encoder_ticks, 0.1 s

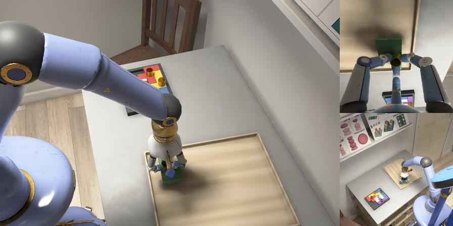R joints 2 29 4 111 -3 40 -142, 490 12 65, 0 0 -100, -82 57 0, 19, tips 0 -19 144, 15 8 144, -14 8 144. Torso joints 544. Base. Camera 393 -410 864, 15 59 -79, 97 -24 1
2066,2378,2091,3312,2019,2504,438,19,0,-19,144,15,8,144,-14,8,144,544,0,0,2048

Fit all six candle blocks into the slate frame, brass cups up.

2043,2352,2067,3306,2038,2536,428,4,0,-9,140,2,1,137,-1,1,137,544,0,0,2048
